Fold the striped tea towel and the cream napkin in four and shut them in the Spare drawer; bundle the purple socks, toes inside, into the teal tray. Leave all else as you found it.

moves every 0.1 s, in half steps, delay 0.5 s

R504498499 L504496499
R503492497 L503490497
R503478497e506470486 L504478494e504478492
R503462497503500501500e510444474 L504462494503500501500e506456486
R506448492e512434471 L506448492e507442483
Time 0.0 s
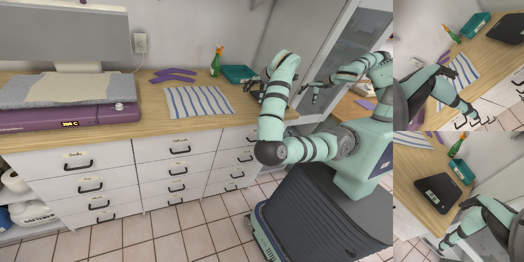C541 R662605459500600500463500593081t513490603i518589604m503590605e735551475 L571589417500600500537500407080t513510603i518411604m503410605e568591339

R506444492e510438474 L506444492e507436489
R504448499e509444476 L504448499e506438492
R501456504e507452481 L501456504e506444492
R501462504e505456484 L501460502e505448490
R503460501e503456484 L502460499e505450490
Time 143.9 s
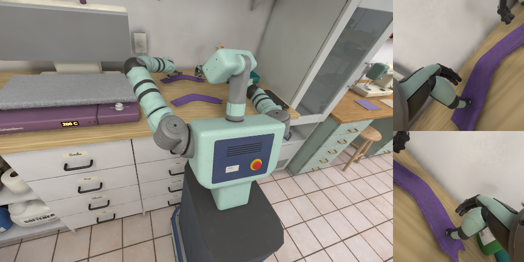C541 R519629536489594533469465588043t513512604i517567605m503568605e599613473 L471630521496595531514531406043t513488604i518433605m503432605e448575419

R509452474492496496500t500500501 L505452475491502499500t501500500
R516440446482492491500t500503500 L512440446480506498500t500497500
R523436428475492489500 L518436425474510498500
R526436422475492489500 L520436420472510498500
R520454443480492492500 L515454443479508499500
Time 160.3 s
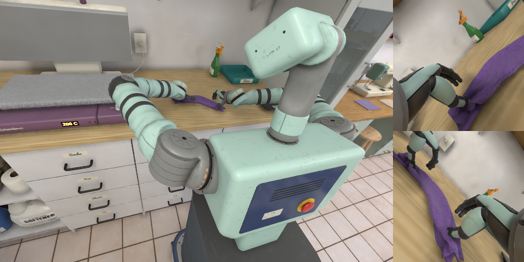C541 R543629458485591540469458585037t513515604i518565606m503565605e630584418 L495629471501590544498544410037t512485604i518436605m503435606e454574373

R507498443516500505500e496532495 L555496501506508500500e530510516
R506498448514500504500 L554498497504508499500
R503498451514500504500 L548498493502506499500
R502498460512500505500t501496500 L533498485502506499500
R502496468512500505500 L517494480504504499500
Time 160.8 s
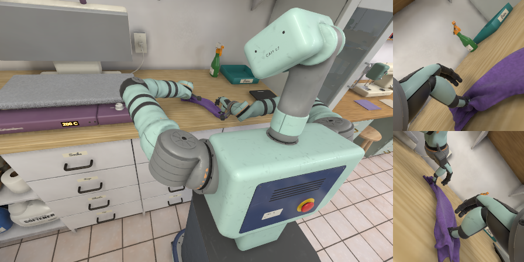C541 R545628442481585550471447579038t512515605i518565606m503565605e633591417 L508628475505588547491548413037t512486604i518436605m503435606e460577378

R503486478521500506500e494518496 L504484486502502499500
R505476477528500510500e496516495 L499470492
R512476458533500510500t499500500e496536487 L493456479498500501500
R518486433535500510500t499502500e495554478 L485446461494500500500t500499500
R520502424535502512500t499503500e493562473 L474450439488500502500
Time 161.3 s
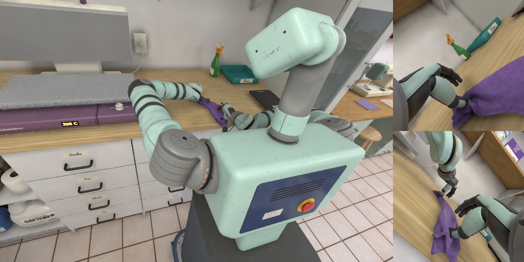C541 R546627431477577560473436572039t513513604i518565606m503565605e632600415 L518628473508587549486550415038t513486604i518436605m503435606e463579379

R517518429533502512500e497566463 L464456421484500503500
R513550454531500511500e505568456 L461460412484500503500
R506574479531500511500t500501500e506558460 L461462412482500504500
R499558504526500509500e499534477 L462464414480500504500
R494528521519500507500e497512490 L461460412482500502500
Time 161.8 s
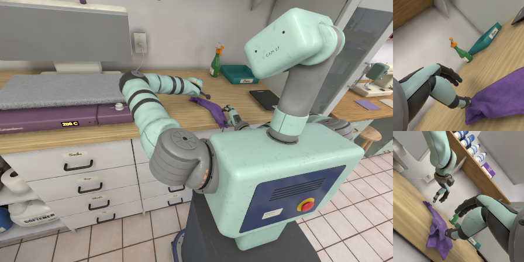C541 R550623418470553579481415550040t512512604i518565606m503565605e631612410 L515617465508589545485546412038t513487604i518436605m503435606e457568375

R493508530511500503500e499502498 L463460411482500502500
R490496528507500502500 L463460411482500504500
R495494516 L469466424484500503500
R499496504 L477474442486500502500
L488486468
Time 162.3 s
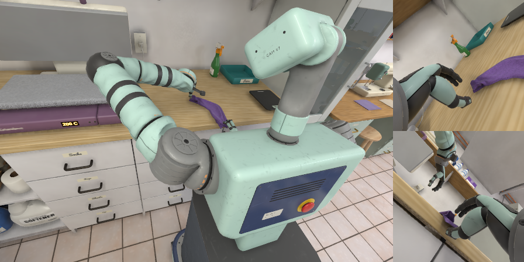C541 R551635415467529590490404527038t512514605i518565606m503565605e632624402 L505608441505595532484533407038t513486604i518436605m503435606e444551359

hold
hold
hold
R501490497t500503500i500497500m500497500 L501496497
R501484496t500505500i500495500m500495500
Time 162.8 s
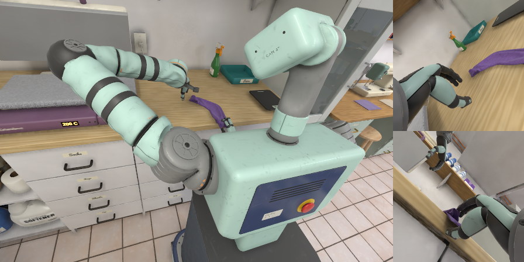C541 R550635419467525591491403524038t512514605i518565606m503565605e631623402 L498601423504598521484522404038t513486604i518436605m503435606e438543344

R501482496i500495500m500495500
R501484497t500505500i500494500m500495500
R502484499t500504500i500494500m500495500
R502484499t500504500i500494500m500495500
R499488498t500504500i500494500m500495500
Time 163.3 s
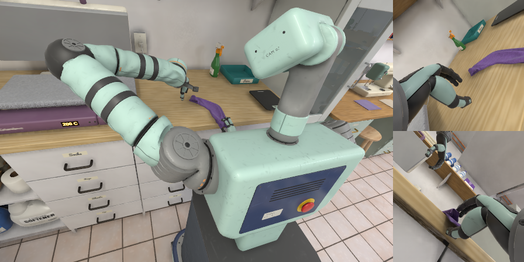C541 R550634419466526591491403524034t512516605i518562606m503563605e632623403 L498600423504598521484521404038t513486604i518436605m503435606e438543344

R499494498t500505500i500494500m500495500
R500496500t500505500i500494500m500495500
R499496504t500505500i500494500m500495500
R500496506t500505500i500494500m500494500
R499498504t500505500i500493500m500494500
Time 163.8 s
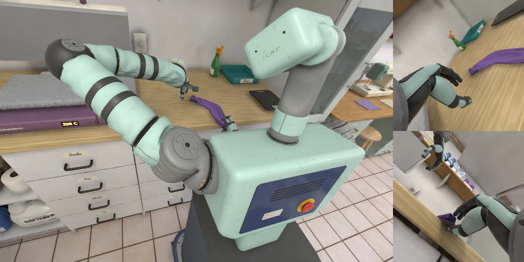C541 R550630419467526591491403524020t513522605i518554606m503555605e632622403 L498600423504598521484521404038t513486604i518436605m503435606e438543344

R499498504t500505500i500493499m500494500
R499496504497500499500t500505500i500493499m500494500
R499492504491498497500t500506499i500494498m500494499
R500486506483498493500t500508499m500494499
R499478511474500490500t501511497i499494498m500497498e505472515
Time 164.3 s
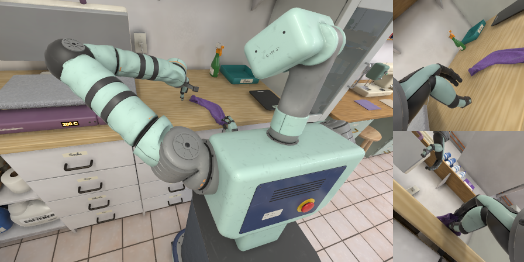C541 R549630420467526591491403524005t513529605i518545606m503547606e632621404 L498600423504598521484521404038t513486604i518436605m503435606e438543344

R496474514469500489500t503525489i497485493m501493495e504468518
R495476518467500488500t505537479i496476486m502488492e505468515
R494478521467500488500t505539476i495474484m501487492e505468515
R494478521465498488500t505539477i495475485e504466518
R495478523465498488500e504464518
